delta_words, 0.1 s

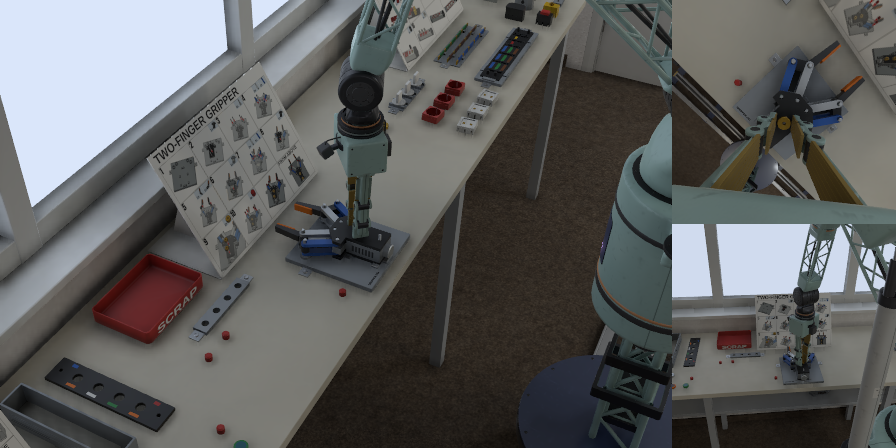R 50 1215 1440, 0 100 0, -23 0 97, 30. Base. Camera 2105, 0 65 76, 100 0 0

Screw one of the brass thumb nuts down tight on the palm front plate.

R right 0 ccw 21 B500500500
